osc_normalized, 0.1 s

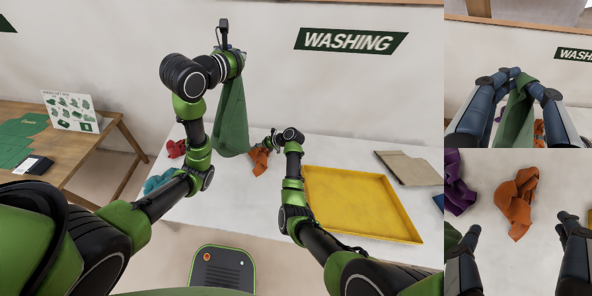R 692 -172 188, 37 0 -93, -1 -100 0, 126, tips 0 -73 145, 12 72 147, -12 71 147. L 615 56 722, 99 0 -13, 0 -100 0, 0, tips 0 5 146, 12 -4 147, -12 -3 147. Base. Head 8 52. Camera 110 10 907, 61 9 -79, 14 -99 0

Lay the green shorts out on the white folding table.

[0.000, -0.002, -0.061, 0.000, 0.000, 0.000, -1.00, 0.000, 0.000, 0.000, 0.000, 0.000, 0.000, 0.000, 0.000, 0.000, 0.000, 0.000, 0.000, 0.000, 0.000, 0.000, 0.99, 0.000, 0.000, 0.000, 0.000, 0.000, 0.000, 0.000, 0.000, 0.000, 0.000, 0.000, 0.000, 0.000, 0.000]
